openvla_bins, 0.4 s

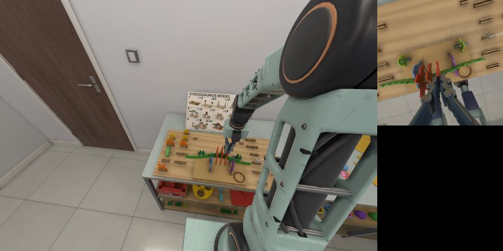R 201 128 648, 0 73 68, 99 9 -10, 3. Base. Camera 736, 0 -73 -68

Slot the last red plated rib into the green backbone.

128 130 131 128 128 128 0 128 128 128
